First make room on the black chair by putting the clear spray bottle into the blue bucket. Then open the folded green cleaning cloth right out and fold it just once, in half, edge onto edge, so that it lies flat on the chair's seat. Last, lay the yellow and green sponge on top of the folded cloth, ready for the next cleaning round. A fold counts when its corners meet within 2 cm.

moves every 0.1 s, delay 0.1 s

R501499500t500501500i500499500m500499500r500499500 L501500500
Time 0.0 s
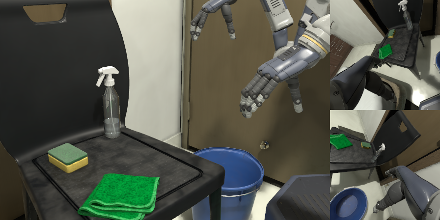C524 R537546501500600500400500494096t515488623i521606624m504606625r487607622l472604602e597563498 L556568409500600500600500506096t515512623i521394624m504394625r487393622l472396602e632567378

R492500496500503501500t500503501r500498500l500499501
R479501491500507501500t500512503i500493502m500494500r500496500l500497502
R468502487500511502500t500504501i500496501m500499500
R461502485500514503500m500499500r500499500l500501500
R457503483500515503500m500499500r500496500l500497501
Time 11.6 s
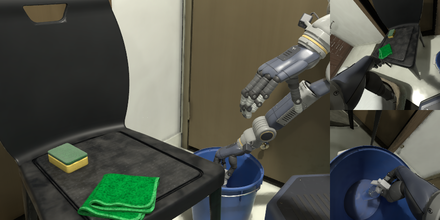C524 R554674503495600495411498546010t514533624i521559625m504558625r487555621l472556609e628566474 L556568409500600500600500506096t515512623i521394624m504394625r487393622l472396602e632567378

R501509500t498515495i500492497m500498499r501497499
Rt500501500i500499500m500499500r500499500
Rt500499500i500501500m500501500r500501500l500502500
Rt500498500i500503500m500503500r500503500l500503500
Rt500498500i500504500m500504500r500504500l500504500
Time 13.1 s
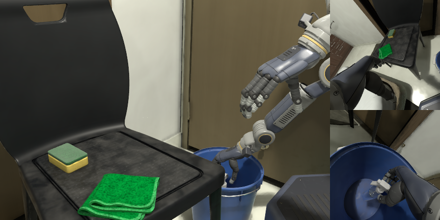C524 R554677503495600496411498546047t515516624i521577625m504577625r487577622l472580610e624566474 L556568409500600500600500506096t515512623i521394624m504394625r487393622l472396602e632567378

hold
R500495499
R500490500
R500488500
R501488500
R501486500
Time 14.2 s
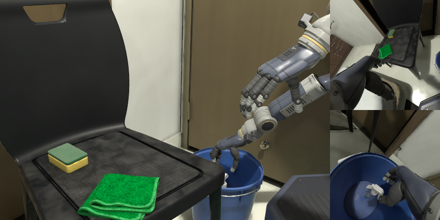C524 R554663503495600496411498546047t515516624i521577625m504577625r487578622l472580610e638565478 L556568409500600500600500506096t515512623i521394624m504394625r487393622l472396602e632567378

R500466500
R499454500r500501500e523491498
R498450498501499500500
R494450495501498500500i500501500m500501500l500501500
R489451492502496501500
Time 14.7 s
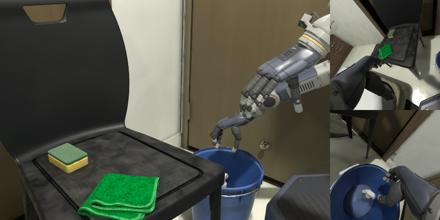C524 R553641502495600496411497546047t515516624i521577625m504578625r487578622l472580610e648561477 L556568409500600500600500506096t515512623i521394624m504394625r487393622l472396602e632567378

R485453490503494501500t500498500i500502500m500502500r500502500l501502500
R481456486503493501500
R475459483503492502500t500497500i500503500m500502500r500503500l500502500
R472463481504490503500i500502500
R469466480505489503500t500497500i500503500m500503500r500503500l500503500
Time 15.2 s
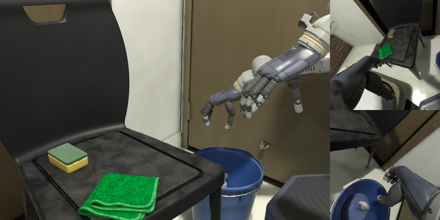C524 R542616495492600501406492533052t515513624i521580625m504580625r487581622l472583610e649561480 L556568409500600500600500506096t515512623i521394624m504394625r487393622l472396602e632567378

R467468478506488503500
R466470477506488503500t500497500i500503500m500503500r500503500l500503500
R465471477506488503500
R465472477505488503500t500497500i500503500m500503500r500503500l500503500
R466471477505488504500
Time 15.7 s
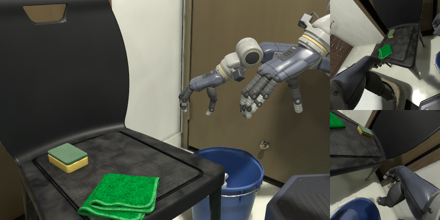C524 R523600483486598510402485510059t514510624i521584625m504584625r487585622l472587610e634566485 L556568409500600500600500506096t515512623i521394624m504394625r487393622l472396602e632567378

R466471476506487504500t501497500i500503500m500503500r500503500l500502499
R466471477506487503500
R466471477505488503500t500496500i500503500m500503500r500503500l500503499
R466471477505488504500t500497500
R466472476506488504500t500496500i500503500m500504500r500503500l500503499
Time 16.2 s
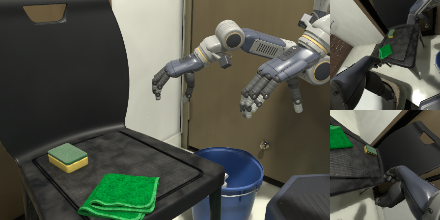C524 R503584471477596517403479484068t515505625i521588625m504588625r487589622l472591608e612567487 L556568409500600500600500506096t515512623i521394624m504394625r487393622l472396602e632567378

R466471477506488503500t500498500
R466471478505488503500t500497500i500503500m500503500r500503500l500502499
R466471477505488504500
R467471477505488504500t500497500i500503500m500503500r500503500l500502500
R467471477505487503500l501501500
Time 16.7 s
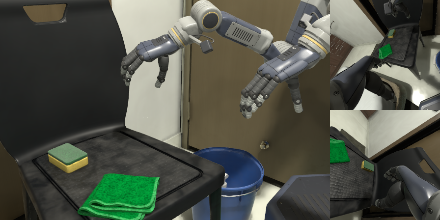C524 R483568458467592521411477460076t515501625i521592625m504592625r487593622l472594607e589561486 L556568409500600500600500506096t515512623i521394624m504394625r487393622l472396602e632567378

R466471477506487503500t500497500i500503500m500503500r500503500l500502499
R466471478506488504500l500502499
R466471478505488504500t500497500i500504500m500503500r501503500l500504498
R466471478505488504500
R467471478505488504500t500497500i500503500m500503500r500503500l499505498
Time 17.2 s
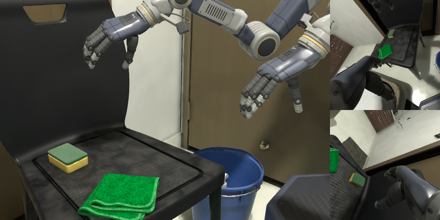C524 R463552446457588522425479437085t515497624i521597625m504596625r488597622l473595607e568546484 L556568409500600500600500506096t515512623i521394624m504394625r487393622l472396602e632567378

R468472478505488504500l499504498
R469474479505488503500t500497500i500502500m500503500r500503500l499504498
R471476481504489503500
R476479484503491503500t500499500
R487488492502495502500
